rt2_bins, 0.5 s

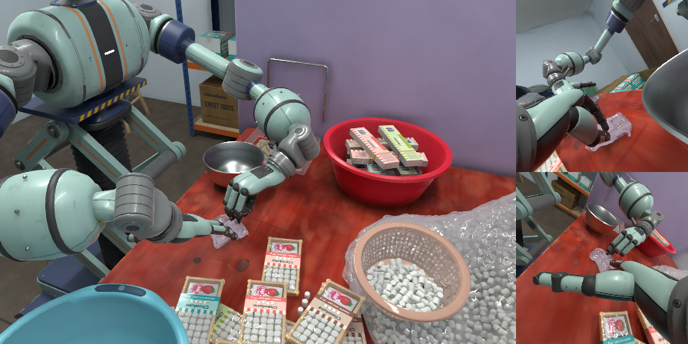R 503 -324 42, -1 -9 -100, 22 97 -9, 96, tips 109 6 79, 27 144 97, 4 152 103, -17 142 100. L 518 -159 28, -22 -37 -90, 46 78 -43, 0, tips 15 -36 125, 21 -48 121, 6 -44 74, -10 -41 66. Camera 816 -736 575, -32 77 -55, 92 39 0

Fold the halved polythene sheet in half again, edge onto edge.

0 136 148 112 128 129 146 1 128 128 128 128 128 128 128 128 128 128 129 127 128 128 128 128 128 128 255 128 128 128 128 128 128 128 128 128 128 128 128
